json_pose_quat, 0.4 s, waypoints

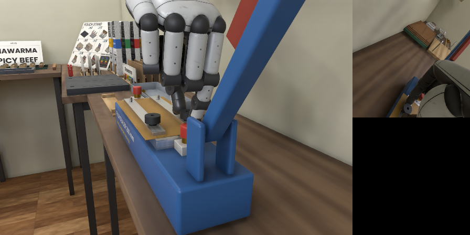R 572 -168 102, 0 -1 -100, 11 -99 1, 11, tips 20 43 176, 22 86 180, 9 64 89, -14 60 80, -31 60 72. Base. Camera 411 -507 205, 37 88 -31, 92 -39 0
{"arm": {"position": [0.572, -0.168, 0.102], "rotation": [0.003, 0.999, 0.053, 0.002], "gripper": 0.011, "thumb": [0.020, 0.043, 0.176], "index": [0.022, 0.086, 0.180], "middle": [0.009, 0.064, 0.089], "ring": [-0.014, 0.060, 0.080], "little": [-0.031, 0.060, 0.072]}, "base": [0.000, 0.000, 0.000]}

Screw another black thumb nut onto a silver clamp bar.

{"arm": {"position": [0.572, -0.169, 0.102], "gripper": 0.023, "thumb": [0.021, 0.036, 0.177], "index": [0.021, 0.096, 0.178], "middle": [0.009, 0.062, 0.102], "ring": [-0.014, 0.057, 0.092], "little": [-0.030, 0.056, 0.082]}}
